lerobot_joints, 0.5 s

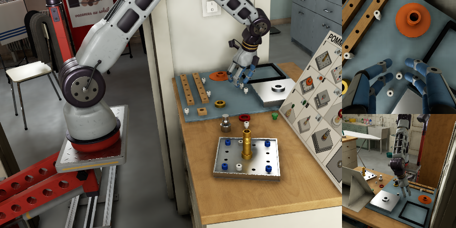R joints -18 43 91 23 55 -32, 823 256 43, -20 28 -94, 82 58 0, 27, tips 18 -21 146, 18 21 146, -18 21 147, -18 -21 146. Torso joints 403. Base. Camera 519 -952 600, 2 87 -48, 99 -8 -11
{"j1.pos": -17.5, "j2.pos": 42.6, "j3.pos": 90.7, "j4.pos": 23.2, "j5.pos": 55.5, "j6.pos": -32.4, "grip.pos": 21, "thumb_x.pos": 18.4, "thumb_y.pos": -21.5, "thumb_z.pos": 146.2, "index_x.pos": 18.4, "index_y.pos": 21.1, "index_z.pos": 146.5, "middle_x.pos": -18.4, "middle_y.pos": 20.5, "middle_z.pos": 146.7, "ring_x.pos": -18.4, "ring_y.pos": -21.2, "ring_z.pos": 146.4, "t1.pos": 402.9, "forward.pos": 0.0, "left.pos": 0.0, "turn_left.pos": 0.0}

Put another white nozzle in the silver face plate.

{"j1.pos": -17.6, "j2.pos": 43.0, "j3.pos": 90.9, "j4.pos": 23.4, "j5.pos": 54.9, "j6.pos": -32.6, "grip.pos": 8, "thumb_x.pos": 18.4, "thumb_y.pos": -13.7, "thumb_z.pos": 146.2, "index_x.pos": 18.4, "index_y.pos": 11.9, "index_z.pos": 146.5, "middle_x.pos": -18.4, "middle_y.pos": 11.2, "middle_z.pos": 146.7, "ring_x.pos": -18.4, "ring_y.pos": -12.0, "ring_z.pos": 146.5, "t1.pos": 402.9, "forward.pos": 0.1, "left.pos": 0.1, "turn_left.pos": 0.0}
